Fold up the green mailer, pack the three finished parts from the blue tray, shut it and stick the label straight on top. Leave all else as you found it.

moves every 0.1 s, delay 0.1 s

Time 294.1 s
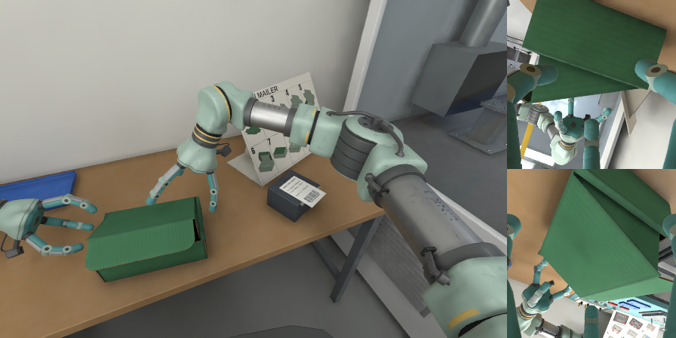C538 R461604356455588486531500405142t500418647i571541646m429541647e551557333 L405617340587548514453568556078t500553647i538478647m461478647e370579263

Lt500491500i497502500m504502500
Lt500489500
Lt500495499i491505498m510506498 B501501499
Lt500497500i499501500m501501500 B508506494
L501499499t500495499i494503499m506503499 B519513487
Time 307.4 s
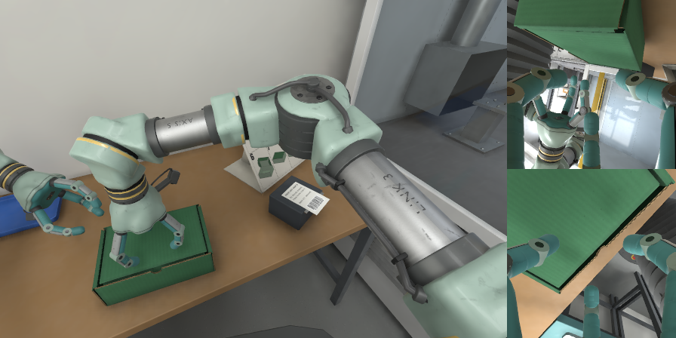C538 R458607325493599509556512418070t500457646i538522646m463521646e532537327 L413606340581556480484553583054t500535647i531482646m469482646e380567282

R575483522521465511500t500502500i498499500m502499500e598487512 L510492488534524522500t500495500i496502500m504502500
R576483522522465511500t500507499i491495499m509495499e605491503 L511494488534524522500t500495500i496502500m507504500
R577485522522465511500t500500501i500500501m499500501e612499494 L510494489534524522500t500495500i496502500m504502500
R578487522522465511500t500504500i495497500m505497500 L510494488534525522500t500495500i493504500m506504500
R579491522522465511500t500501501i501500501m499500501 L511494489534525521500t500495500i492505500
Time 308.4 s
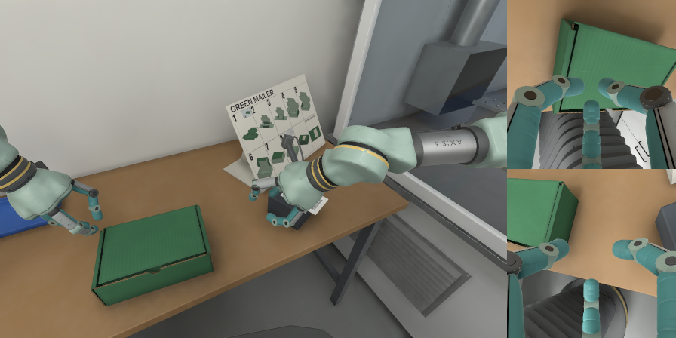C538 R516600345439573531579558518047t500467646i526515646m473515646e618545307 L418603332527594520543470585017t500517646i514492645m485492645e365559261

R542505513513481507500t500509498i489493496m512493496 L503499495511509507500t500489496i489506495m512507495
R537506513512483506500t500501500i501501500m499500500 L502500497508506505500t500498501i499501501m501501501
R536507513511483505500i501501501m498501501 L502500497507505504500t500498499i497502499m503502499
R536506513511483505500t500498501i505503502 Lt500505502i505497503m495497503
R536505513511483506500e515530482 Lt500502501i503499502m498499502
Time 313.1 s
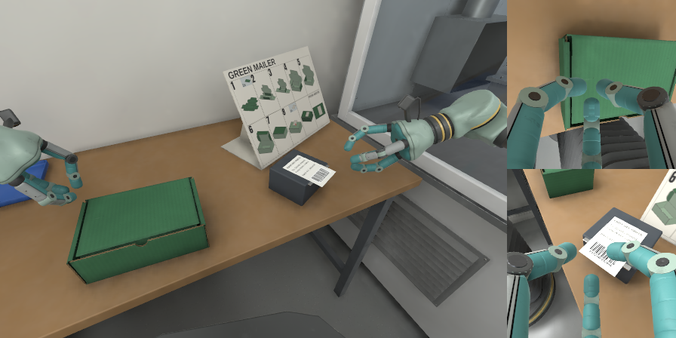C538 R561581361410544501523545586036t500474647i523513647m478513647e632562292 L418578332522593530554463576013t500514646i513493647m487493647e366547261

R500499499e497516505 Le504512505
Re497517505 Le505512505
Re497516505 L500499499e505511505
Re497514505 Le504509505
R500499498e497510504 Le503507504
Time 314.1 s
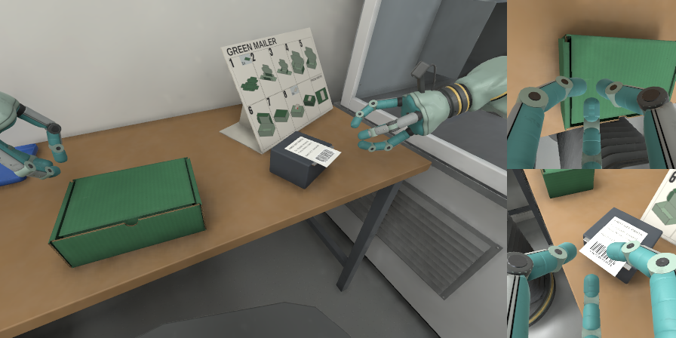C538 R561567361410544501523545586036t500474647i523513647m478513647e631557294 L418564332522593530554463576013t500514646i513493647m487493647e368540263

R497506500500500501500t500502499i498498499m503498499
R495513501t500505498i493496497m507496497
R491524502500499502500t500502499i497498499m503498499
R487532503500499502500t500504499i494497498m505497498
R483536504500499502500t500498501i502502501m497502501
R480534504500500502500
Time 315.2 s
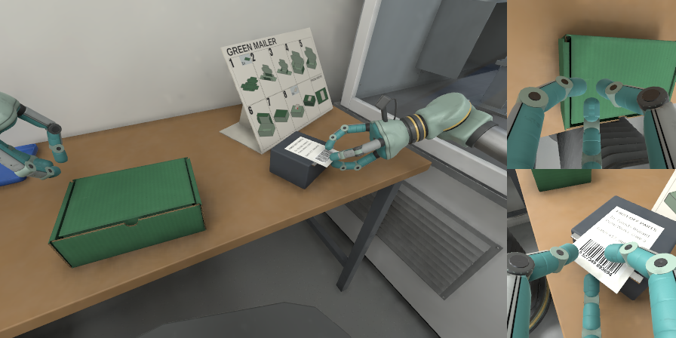C538 R549583365409541500520546586031t500476646i520512646m479512646e627565299 L418564332522593530554463576013t500514646i513493647m487493647e368540263

R497500500t500508500i493496500m507496500
R502502499t500504500i496498500
R504504499t500504500i496498500m503498500
R504505499t500505500i496498500m504498500
R503506499i496498500m504498500
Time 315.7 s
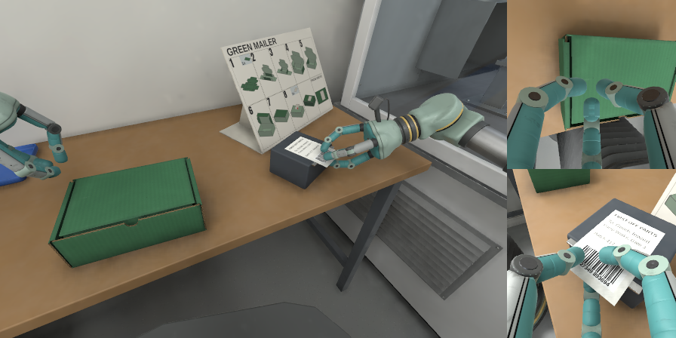C538 R548584365409541500520546586017t500484646i514508646m486508646e627566299 L418564332522593530554463576013t500514646i513493647m487493647e368540263

Rt500505500i496497500
Rt500505500i495498500m504498500
Ri494498499m504498500
R500502499t500506499i493498499m504498500
R500498499500500501500t500507499i493497499m504497500
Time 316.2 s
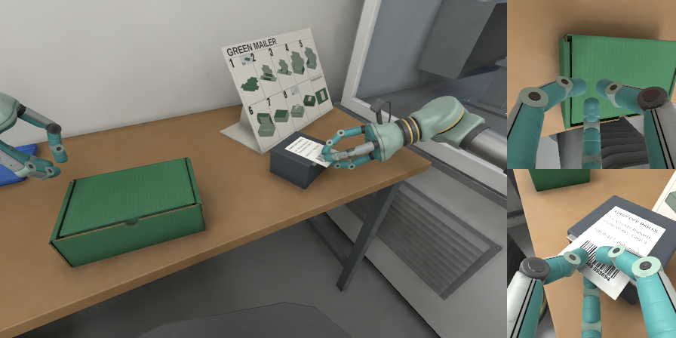C538 R549584365408540500520546587008t500488648i512505648m491506647e627566299 L418564332522593530554463576013t500514646i513493647m487493647e368540263

R502493499500500502500t500508499i493497499m504497500
R505483499500500504500t500504498i495499498m502499499
R510472497501500504500t500510493i487494491m513492491
R517460495t500516489i480489484m521488483 L500499498
R523454492t500510494i487493491m515491490
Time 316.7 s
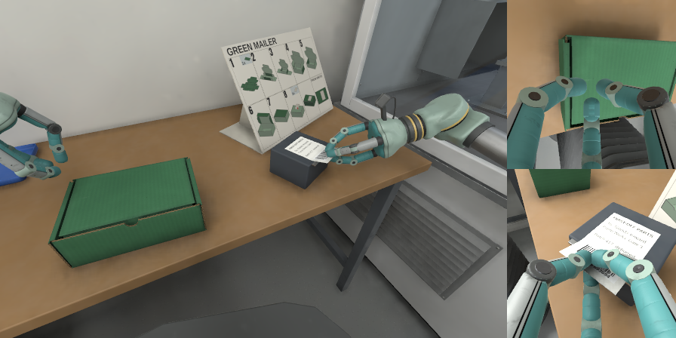C538 R551579365407536500518547587000t500494646i505504646m493505647e628565298 L418564332522593530554463576013t500514646i513493647m487493647e368540262

R524457493500500499500t500511494i486492490m516490489e505479496
R519467494t500513492i483490488m518489487
R511480497t500514491i482489486m520488485
R505490498500500499500
hold
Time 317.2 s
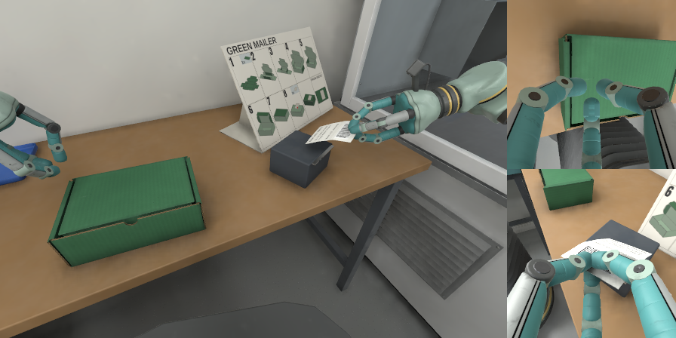C538 R559564363407537500518547587000t500494645i505503645m493505646e630558296 L418563332522593530554463576013t500514646i513493647m487493647e368539263

hold
hold
R489495497499502500500 L500498499
R476492494497504500500 L501498499
R455488488494507499500
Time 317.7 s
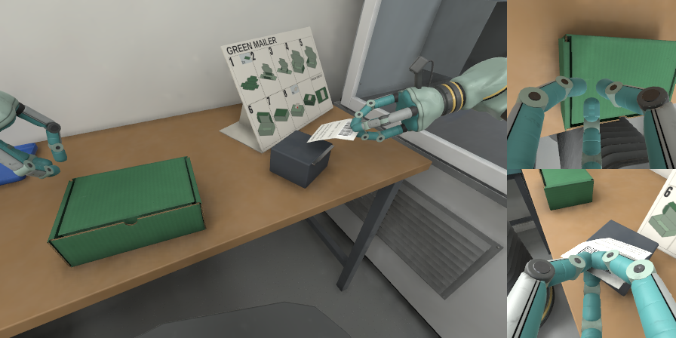C538 R557563363407537501520547586000t500494645i505503645m493505646e630558296 L418563332522593530554463576013t500514646i513493647m487493647e368539263

R440485483492509498500
R430481480490511498500
R428479479490511499500t500516490i479488484m522487483
R427479479490512499500t500518488i477487481m525485480e483485520
R426481479490512499500t500520486i475485478m527484477e478480524
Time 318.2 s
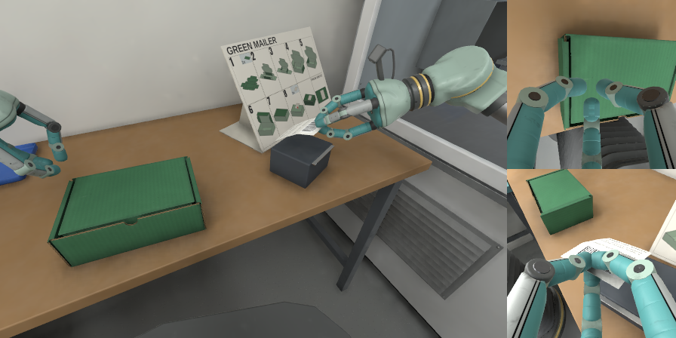C538 R532557357409541508532556576000t500494645i505503645m493505646e627555300 L418563332522593530554463576013t500514646i513493647m487493647e368539263

R425483479489512499500e472475528
R425486479489512499500t500520487e465471531
R423491479489512499500
R422495478489512499500
R422501477489512499500
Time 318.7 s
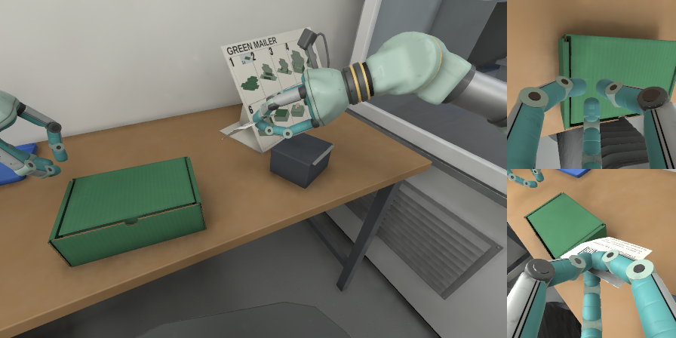C538 R501552349412545517545566560000t500494645i505503645m494505646e612543313 L418563332522593530554463576013t500514646i513493647m487493647e368539263

R423504476489513499500
R423507477489513498500
R423507479489513499500
R423507481489513499500i475486479
R426507481490512499500
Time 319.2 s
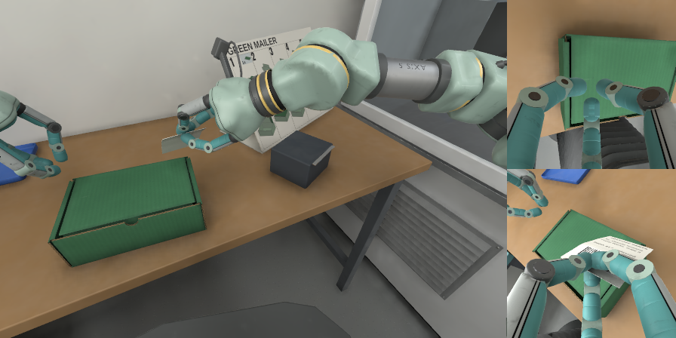C538 R471555341417550524555572543000t500494645i505503645m494504646e590533323 L418563332522593530554463576013t500514646i513493647m487493647e369539263

R438506482492510499500e428489511
R454504485494508499500e445491505
R474502491496505500500
Rt500515491i481489485m520487484
R498499498t500514492i482490487m519488486
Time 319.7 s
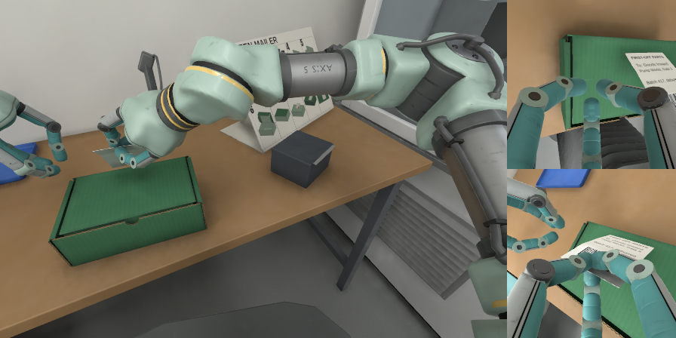C538 R447557335421554529561574527000t500494645i505503645m494505646e564527328 L418563332522593530554463576013t500514646i513493647m487493647e369539263

hold
hold
hold
hold
hold
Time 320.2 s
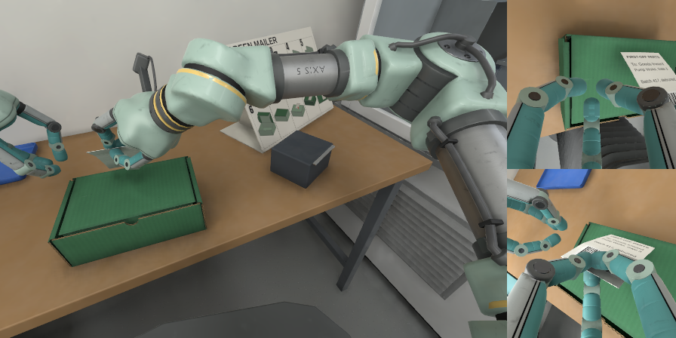C538 R446558335421554529561575526000t500494645i505503645m493504646e562528328 L418563332522593530554463576013t500514646i513493647m487493647e369539263

R503498500 L503498499
hold
hold
hold
hold
R502505499501500500500 L501498499
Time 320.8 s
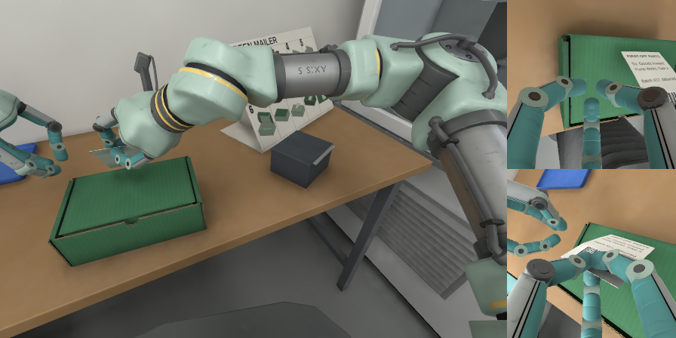C538 R447557335421554529561575526000t500494645i505503645m493504646e563528328 L419563332522593530554463576013t500514646i513493647m487493647e369539263

R502512498501500499500 L502498499500501500500
R503521495502499499500 L506500503500502500500
R504526491 L512503507500504500500
R506528487 L520506515500507500500
R507527486 L527509521500510500500
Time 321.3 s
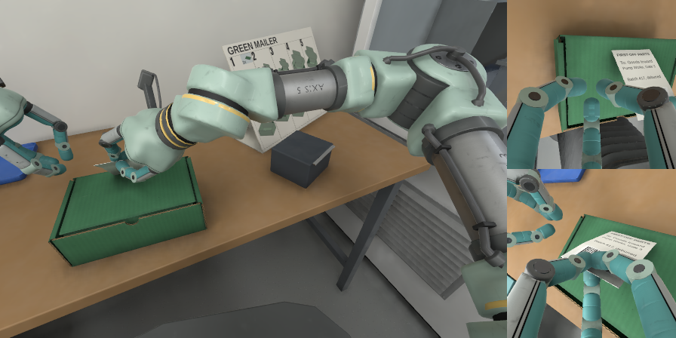C538 R447564334421554529561574528000t500494645i505503645m493504646e563531329 L421564334523593530556463574013t500514646i513493647m487493647e370539264

R507526486 L531511524500512500500
R505524487 L533513523500512500500
R503520490 L534516521500510500500
R502515494 L534520518501507500500
R501508497 L532522514501504500500
